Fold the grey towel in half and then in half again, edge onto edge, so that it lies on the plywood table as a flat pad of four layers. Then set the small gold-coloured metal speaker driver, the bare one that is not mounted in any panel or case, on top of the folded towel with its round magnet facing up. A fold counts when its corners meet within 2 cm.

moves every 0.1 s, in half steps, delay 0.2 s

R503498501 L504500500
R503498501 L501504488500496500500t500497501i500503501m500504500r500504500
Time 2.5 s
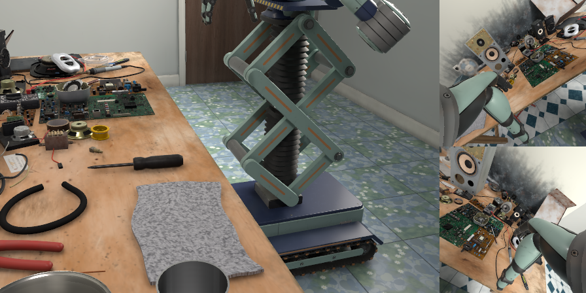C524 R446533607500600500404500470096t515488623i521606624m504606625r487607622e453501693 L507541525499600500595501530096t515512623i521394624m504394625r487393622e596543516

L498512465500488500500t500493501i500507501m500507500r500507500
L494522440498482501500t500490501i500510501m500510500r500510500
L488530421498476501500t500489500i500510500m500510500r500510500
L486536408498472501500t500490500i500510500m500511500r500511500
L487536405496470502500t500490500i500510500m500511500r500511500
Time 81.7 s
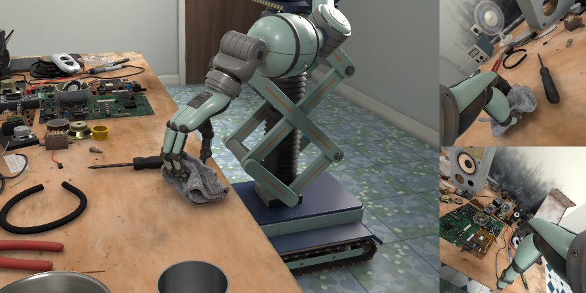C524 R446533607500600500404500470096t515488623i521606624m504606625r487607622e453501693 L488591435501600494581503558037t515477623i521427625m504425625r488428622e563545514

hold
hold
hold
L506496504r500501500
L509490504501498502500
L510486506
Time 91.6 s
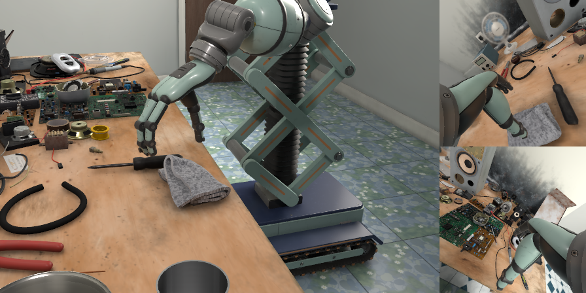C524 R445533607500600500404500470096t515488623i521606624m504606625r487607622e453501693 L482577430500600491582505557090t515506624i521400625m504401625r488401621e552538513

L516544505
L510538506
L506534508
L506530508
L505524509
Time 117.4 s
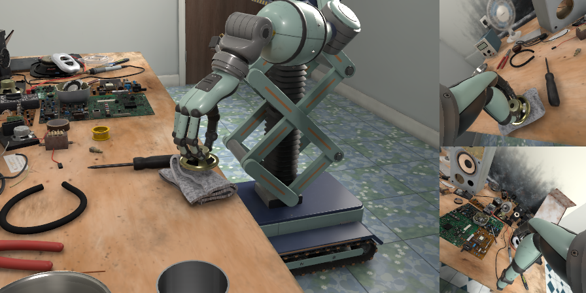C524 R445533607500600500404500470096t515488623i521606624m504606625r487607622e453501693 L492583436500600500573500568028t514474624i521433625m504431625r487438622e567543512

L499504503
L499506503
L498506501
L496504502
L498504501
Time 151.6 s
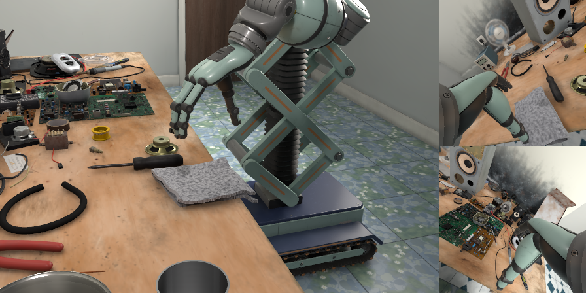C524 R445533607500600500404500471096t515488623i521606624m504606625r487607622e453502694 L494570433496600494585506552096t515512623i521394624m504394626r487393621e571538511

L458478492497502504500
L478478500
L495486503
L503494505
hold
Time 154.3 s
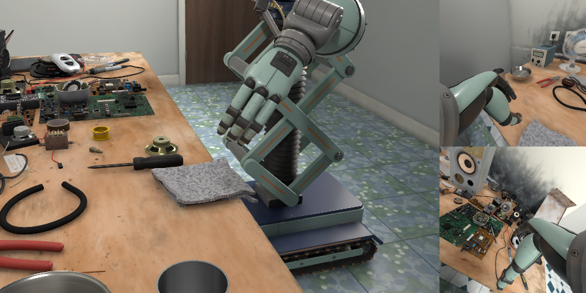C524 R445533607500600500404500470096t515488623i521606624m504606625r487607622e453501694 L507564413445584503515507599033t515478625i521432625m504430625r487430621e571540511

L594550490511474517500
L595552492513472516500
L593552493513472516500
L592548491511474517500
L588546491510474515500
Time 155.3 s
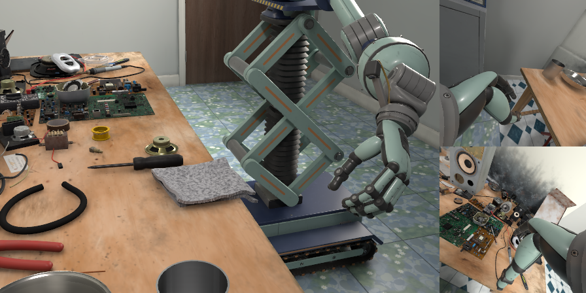C524 R445533607500600500404500470096t515488623i521606624m504606625r487607622e453501694 L550588405425565487470484594030t515475624i521431625m504431625r487430621e588550517

hold
hold
hold
L502498504
L497498504t500499500i500502500m500501500r500501500
L480492508500502496500t500497499m500500501r500502500
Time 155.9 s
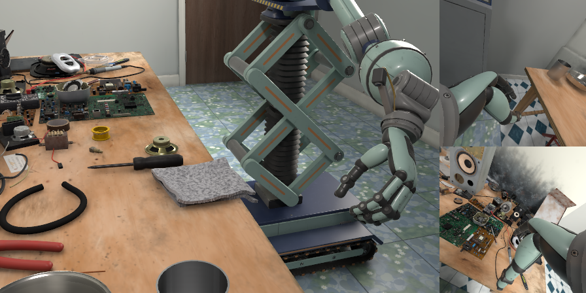C524 R445533607500600500404500470096t515488623i521606624m504606625r487607622e453501694 L552590404425564486468483593030t515475624i521431625m504431625r487430621e587550517

L458486515501504488500t500491498i500505499m500502500e493506499
L434480520499506480500t500501500i500501500m500499500e488504499
L415476523499508476500t500496499i500503499m500502499e475498495
L406474526499508476500t500504501i500498500m500501500
L407478525499508476500
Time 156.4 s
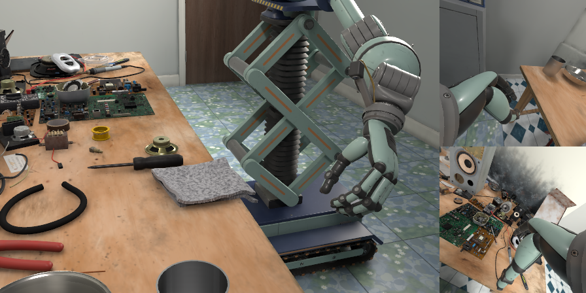C524 R445533607500600500404500470096t515488623i521606624m504606625r487607622e453502693 L543588406430571488469486594022t515470623i521434625m504432625r487432621e588551517

L411484523499508476500i500498501
L413492523499508476500
L416500521500508478500
L420506519501508479500
L428510517499508480500
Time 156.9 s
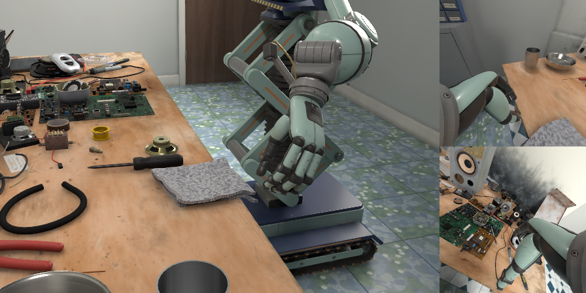C524 R445533607500600500404500470096t515488623i521606624m504606625r487607622e453502694 L518584412449585491473494596026t515474624i521432625m504433625r487432621e577549515

L436510515498506483500
L448512513500504487500
L462510513499504489500
L481510512499502494500
L497510508
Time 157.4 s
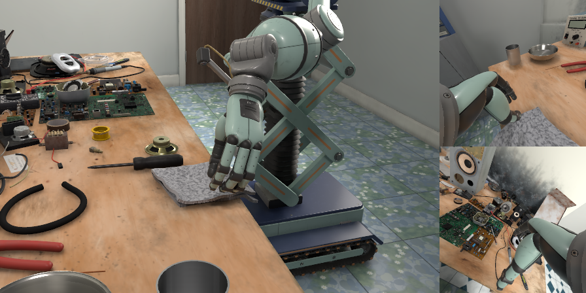C524 R445533607500600500404500470096t515488623i521606624m504606625r487607622e453502693 L499587416464593493478499598026t515474624i521433626m504433625r487432621e558545514

L505506506500500500500
hold
hold
hold
hold
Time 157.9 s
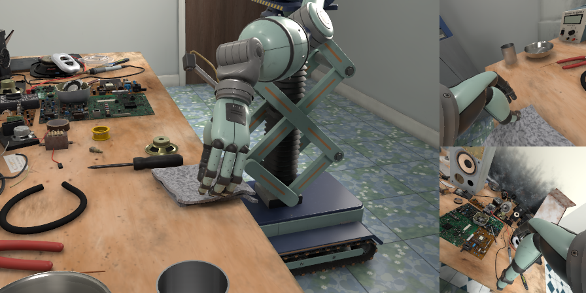C524 R445533607500600500404500470096t515488623i521606624m504606625r487607622e453502693 L496589416467594493480500598026t515474624i521433626m504433625r487432621e554545515

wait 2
L504500507
hold
L506498508
hold
L506500508t500497500i500504500m500503500r500503500
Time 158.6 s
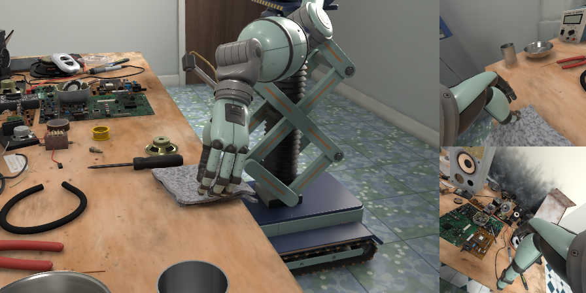C524 R445533607500600500404500470096t515488623i521606624m504606625r487607622e453502694 L495589416467594493480500598026t515474624i521433626m504433625r487432621e553545515

L502506508499498503500t500496500i500505500m500504500r500505500
L501512511499496503500
L501516511499494503500t500494499i500504499
L503516510t499501500i500500499
L503514510499498503500t500499500i500501500
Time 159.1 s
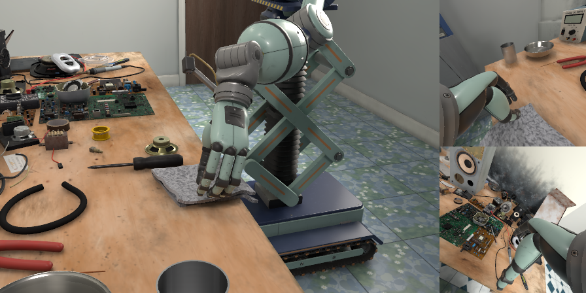C524 R445533607500600500404500470096t515488623i521606624m504606625r487607622e453502694 L495591417466594493478500598019t516471624i521437626m504436625r487436621e554546515

L505510509t500494498i500504499m500502499
L506510508t501486496i500508498m500504499
L505508506t500501500i500499500m500499500
L505506506t499507502i500495501m500498501
Lt499509503m500498501
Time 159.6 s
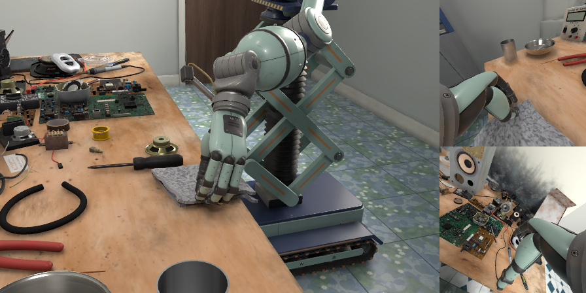C524 R445533607500600500404500470096t515488623i521606624m504606625r487607622e453502694 L494595417465593492476500597011t515465623i521441624m504438625r487437621e553548516

L506502508t499507503
Lt499506502
Lt499506502
Lt499506501
hold
Lt498506501
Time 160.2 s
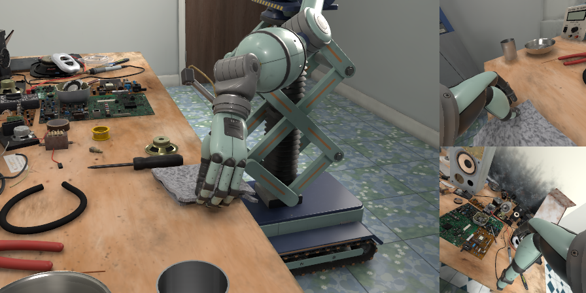C524 R445533607500600500404500470096t515488623i521606624m504606625r487607622e453502694 L495596417465593491476500597016t516468625i521438625m504437625r487437621e553548516

L505504509503500501500
L506508508507502505500
L506510508508502507500t498505500
hold
L503508510
Lt497504501
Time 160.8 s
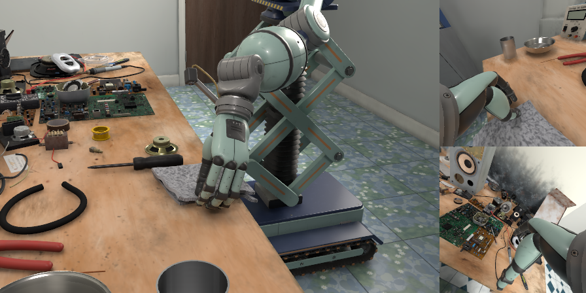C524 R445533607500600500404500470096t515488623i521606624m504606625r487607622e453502694 L495596417462592495477496597017t516470625i521438625m504437625r487437621e552546516

hold
hold
L505508513501502502500t499498500i500502500m500504500r500502501
L504508516500504500500t500495500i500503500m500505500r500504500
L504506516495500498500i500504500m500505500r500505500
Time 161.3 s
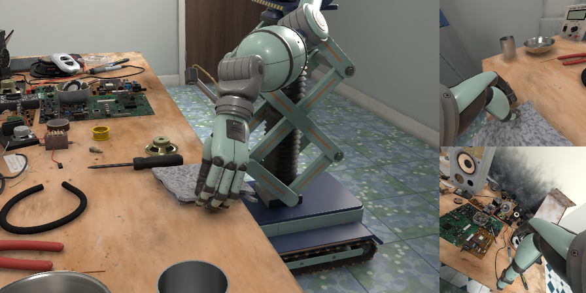C524 R445533607500600500404500470096t515488623i521606624m504606625r487607622e453502694 L494596417461592496478495597017t515470624i521438625m504437625r487437621e551545516

L504506516487496496500t500496500i500504500m500505500r500505500
L503504514478492496500t499496500i500504500m500505500r500505500
L503504514472488494500t499497500i500504500m500505500r500505500
L502504512472488494500t499496500i500504500m500506499r500505500
L501504511477490494500t499496500i500504500m500507499r500505500
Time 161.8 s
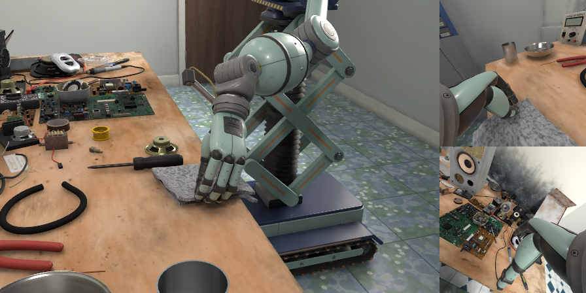C524 R445533607500600500404500470096t515488623i521606624m504606625r487607622e453502694 L494596419464592486476505597005t516463624i521443625m504444626r487443622e558552517

L502504508487494496500t499495500i500504500m500507499r500505500
Lt500494500i500504500m500502499r500505500
Li500505499
Lt500496499m500504498
Lt500490496m501507497
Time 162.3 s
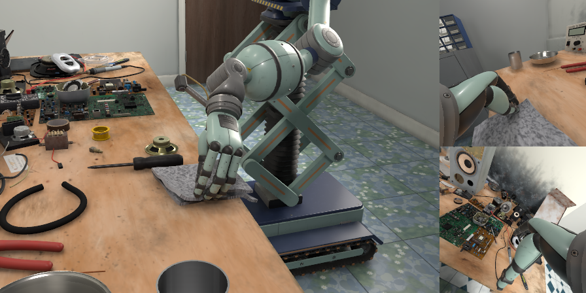C524 R445533607500600500404500470096t515488623i521606624m504606625r487607622e453502693 L494595420469590468470522593000t515461626i521448626m504447627r487451622e561557519

Lt501484494i499507497m501509497
Lt501479492i499510496m501509496
hold
hold
L504502503
L504496503501500502500
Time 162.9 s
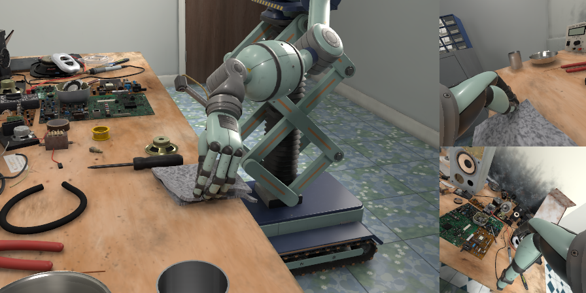C524 R445533607500600500404500470096t515488623i521606624m504606625r487607622e453502694 L494595420469590468470522593000t516456624i522448626m504451625r487453622e561557519

L505492502506502504500
L506488499515504503500
L508486498522506504500
L508486498525506505500
L507488501521506505500
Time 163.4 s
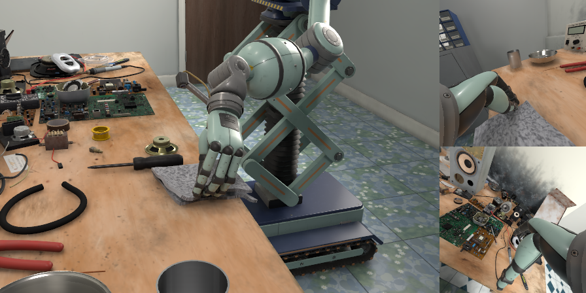C524 R445533607500600500404500470096t515488623i521606624m504606625r487607622e453502694 L494594419467590472471519594000t515455624i522448626m504454624r487453622e561555518

L506492504515506503500
L506496504
L506496504503500501500
L505498504
hold
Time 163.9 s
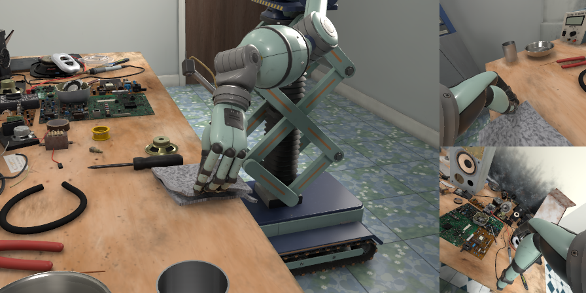C524 R445533607500600500404500470096t515488623i521606624m504606625r487607622e453502694 L494592419463593491476500597000t515455624i522448626m504454624r487453622e557550516

hold
Lt501488495i498508497m500499500
Lt501503499i499497500m500496500
hold
Lt500505500i499497501m500496500
Lt498508501i499496500m500496500
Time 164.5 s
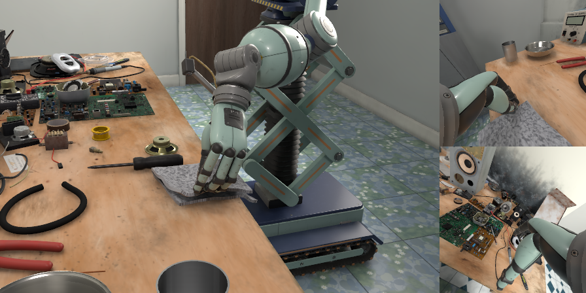C524 R445533607500600500404500470096t515488623i521606624m504606625r487607622e453502694 L494592419463593491476500597000t516455624i522446626m504453623r487453622e557549516

Lt498509501i499496500m500496500
Lt498509501i499497500m500496500
Lt498510501i500497500m500496500
Lt498510501i500497500m500496500
Lt498510500i500497500m500496500
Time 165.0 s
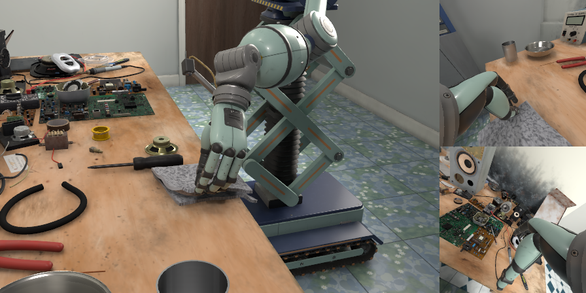C524 R445533607500600500404500470096t515488623i521606624m504606625r487607622e453502694 L494592419463593491476500597007t515466624i520441627m504447623r487453622e557549516

Lt498510500i500497500m500496500
Li500497500m500495501
Li500497500m500495501
Li500497500m500495501
Li500497500m500495501
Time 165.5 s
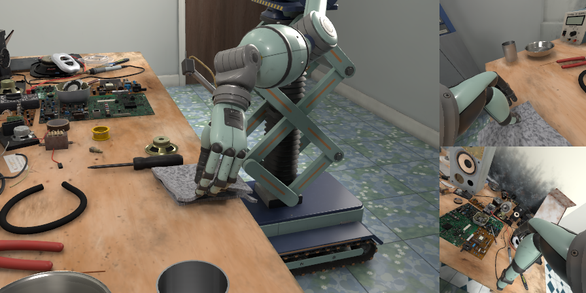C524 R445533607500600500404500470096t515488623i521606624m504606625r487607622e453502694 L494592419463593491476500597027t512481625i520436627m504440623r487453622e557549516

L505500506499500494500i500497500m500495501
L504502507499502485500t500499500i500497500m500495501
L503506510500502478500t500499499i500497499m500495500
L503506510501502475500i501497499m500495500
L503504510502502477500i501497499
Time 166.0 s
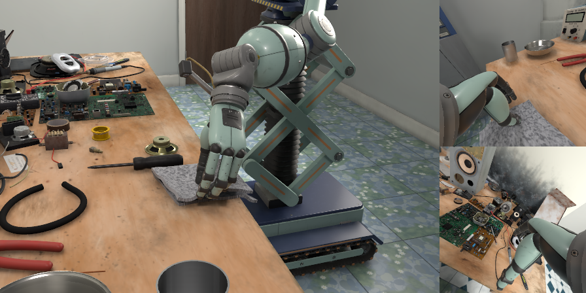C524 R445533607500600500404500470096t515488623i521606624m504606625r487607622e453502694 L494593419468594491477502597035t512482625i520432627m504432625r487453622e555549516

L504502512500502482500
L505500511500500491500
hold
L506498508500500500500
hold
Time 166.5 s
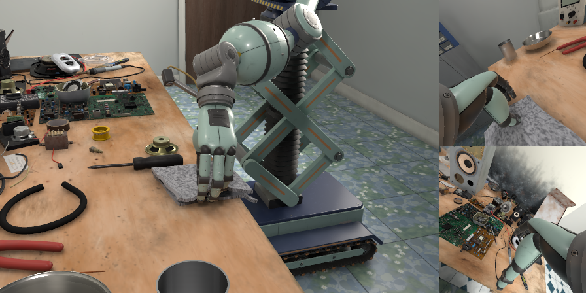C524 R445533607500600500404500470096t515488623i521606624m504606625r487607622e453502694 L494594420486599492479505598038t512481624i521428625m504427625r487453622e547545517

Lm500504501
Lm499504501
hold
Lm499505500
Lm500505500
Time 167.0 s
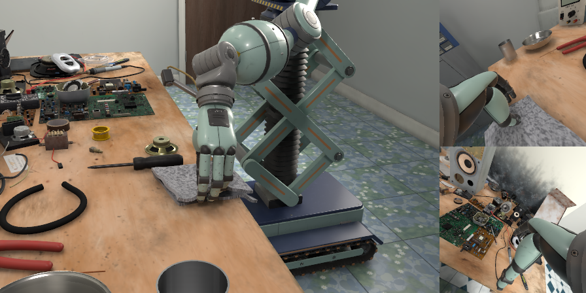C524 R445533607500600500404500470096t515488623i521606624m504606625r487607622e453502694 L494594420486599492479505598037t512481624i521428625m504430626r487453622e547545517

Lm500505499
Lm501506499
Lm500506499
Lm500505499
Lm500506498
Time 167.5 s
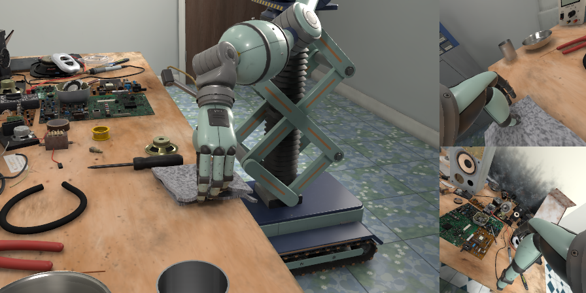C524 R445533607500600500404500470096t515488623i521606624m504606625r487607622e453502694 L494594420486599492479505598033t512481624i521428625m504438625r487453622e547545517

Lm501506498
Lm501506498
Lm500505498
hold
hold
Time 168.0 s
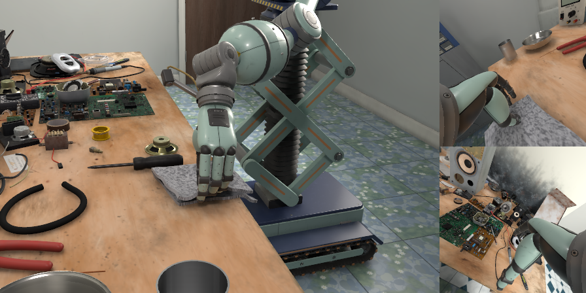C524 R445533607500600500404500470096t515488623i521606624m504606625r487607622e453502694 L494594420486599492479505598028t512481624i521428625m505448623r487453622e547545517

hold
Lt501492501
Lt500493501
Lt501492500
Lt501490499
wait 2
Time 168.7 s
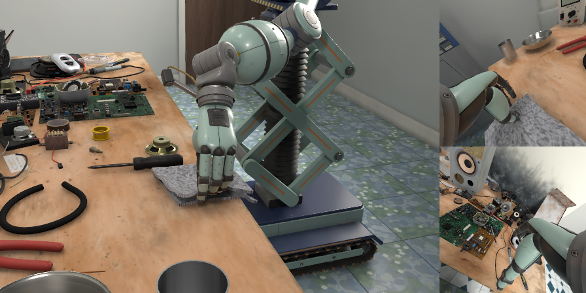C524 R445533607500600500404500470096t515488623i521606624m504606625r487607622e453502694 L494594420486599492479505598020t512474625i521428625m504450622r487453622e547545517

hold
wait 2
Lt502496500i500504500m500498504
Lt502494500i500505500m500499504
Li500505500m500501502
Lt500495500i500505500m500505500
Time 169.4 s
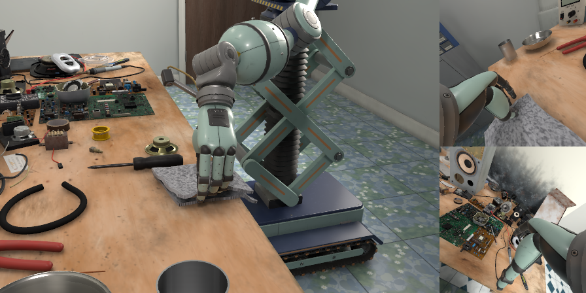C524 R445533607500600500404500470096t515488623i521606624m504606625r487607622e453502694 L494594420486599492479505598012t514466624i521430625m504448624r487453622e547545517

Lt500494500i500505500m500506500
Lt500493499i500505500
Lt500492499i500506500m501503498
Lt500496499i500506500
Li500506500
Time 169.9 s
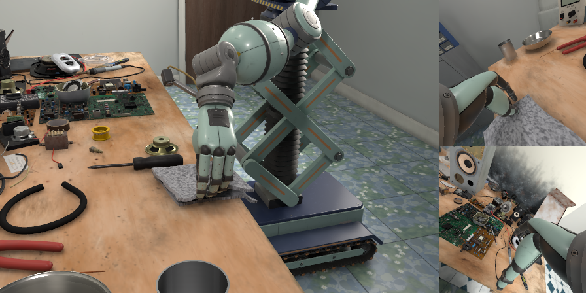C524 R445533607500600500404500470096t515488623i521606624m504606625r487607622e453502694 L494594420486599492479505598005t515463626i521438626m503449628r487453622e547545517

Li500506500
Li500507500m500504498
Li500508499
Li499509498
Lt500489497i499507498m500505498
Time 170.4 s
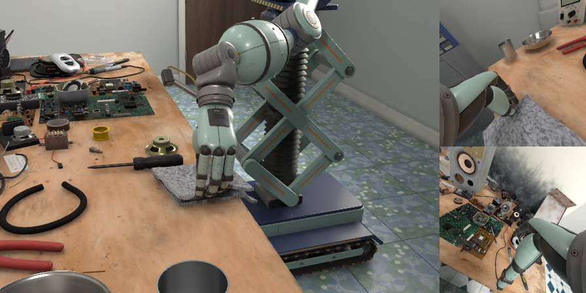C524 R445533607500600500404500470096t515488623i521606624m504606625r487607622e453502694 L494594420486599492479505598002t515463626i522444627m504448627r487453622e547545517

Lt501481494i499509496m501507496
Lt502475491i498512495m501509496
L506496508i498512495
L505490509
L503484510
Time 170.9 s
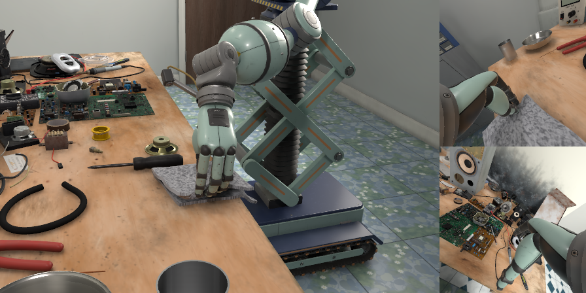C524 R445533607500600500404500470096t515488623i521606624m504606625r487607622e453502694 L494594420486599492479505598000t515462626i521448626m504448627r487453622e547545517

L502478512
L500474513
L499476512498502505500
L498480510497504508500
L497486508497504508500
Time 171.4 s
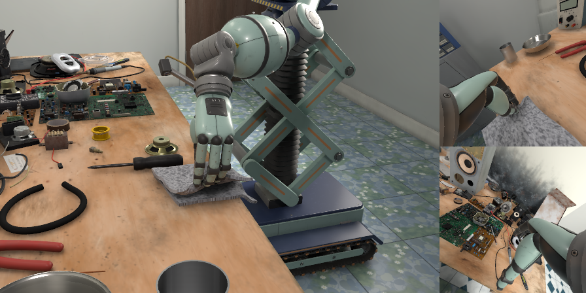C524 R445533607500600500404500470096t515488623i521606624m504606625r487607622e453502694 L493590421486599491479505598000t514462626i520448626m504448627r487453622e549545516

L495488507497504508500e492492502
L496490509497504508500e491494500
L501492506496504506500
L503498505500502504500
L505498504501500502500
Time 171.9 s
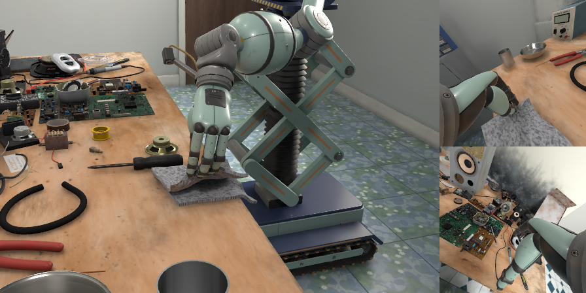C524 R445533607500600500404500470096t515488623i521606624m504606625r487607622e453501693 L491586422478597489483507598000t514462626i520448626m504448627r487453622e554546516

hold
hold
hold
L507504501
L508510498
L507516496
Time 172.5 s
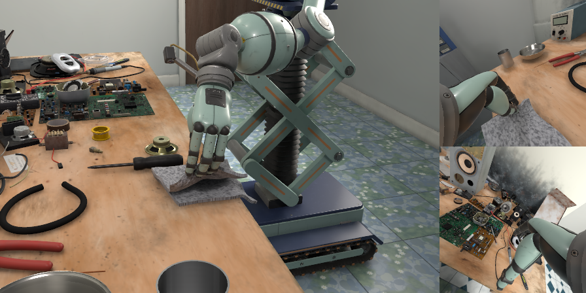C524 R445533607500600500404500470096t515488623i521606624m504606625r487607622e453501694 L490586422477597489483507598000t514462626i520448626m504448627r487453622e554547516

L508518494
L509516495
L509516500
L508514503
L508512503
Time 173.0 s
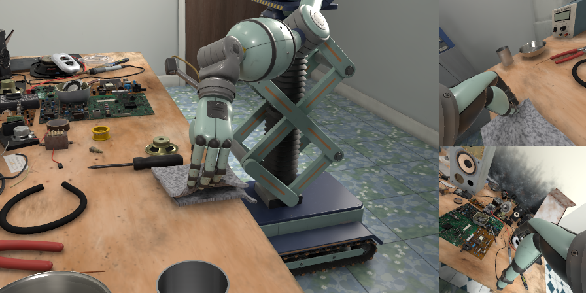C524 R445533607500600500404500470096t515488623i521606624m504606625r487607622e453501694 L491590420477597490483507598000t514462626i520448626m504448627r487453622e552546516

L508510503
L507508505
hold
hold
hold
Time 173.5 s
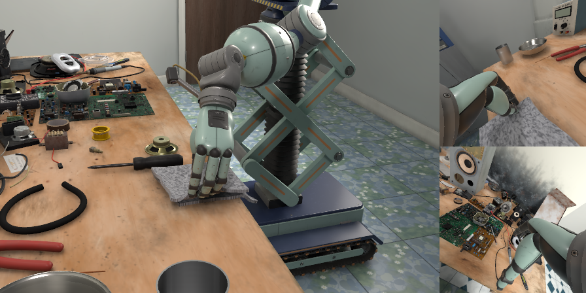C524 R445533607500600500404500470096t515488623i521606624m504606625r487607622e453501694 L492594419477597489483507598000t514462626i520448626m504448627r487453622e550546516

L507498505t502481493i500509496m501506496r500498500
L508498503t501494497i500498499m500496498r499489501
L508496503499500503500t501510499i500490499m500485499r499477502
L508496503500500504500t500516499i500484500r500479500
L510496502500498504500t500518499i500482499m500486499
L510496502t500509500i500490500m500492499
L510496502499500503500
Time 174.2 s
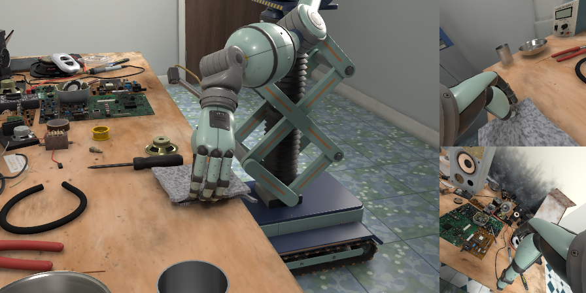C524 R445533607500600500404500470096t515488623i521606624m504606625r487607622e453501694 L492594418476596489483507598017t515469624i521438625m504436626r486433623e550546516

L508496503498500505500
L508496503t500499500i500501500
L509492504
L509472504
L512450505500502500500
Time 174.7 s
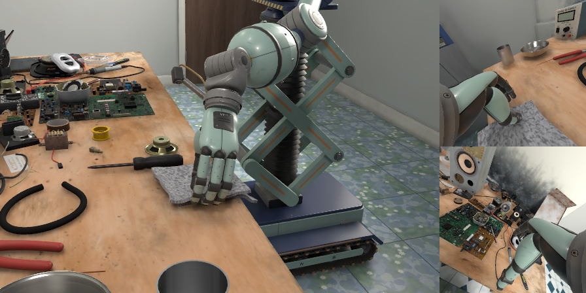C524 R445533607500600500404500470096t515488623i521606624m504606625r487607622e453501694 L493593416473596489482507598035t515478624i521428625m504428625r487429622e550545516

L514440506499512498500
L518444509499522494500
L518460513500528491500
L516472514500532491500
L516480514500532491500
